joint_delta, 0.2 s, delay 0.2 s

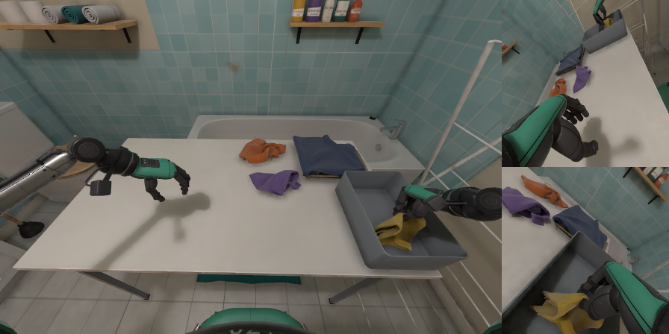R joints -15 33 33 120 46 -79 -7, 375 -439 117, -4 0 -100, 100 -1 -4, 2, tips 9 33 124, 22 49 125, 4 52 127, -13 48 122, -28 49 109. L joints 22 66 -23 116 88 -66 -32, 416 228 160, -1 -1 -100, -46 89 0, 47, tips 15 -16 125, 21 -78 125, 4 -78 125, -12 -78 122, -28 -80 109. Torso joints 314. Base. Head 0 41. Camera 110 0 573, 71 0 -70, 0 -100 0

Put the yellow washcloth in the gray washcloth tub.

R553520433433476515510498t512545475i496475486m501483490r500498499l500501500 Lt500500500i500499500m500500500r499500500l500500500 B500500500
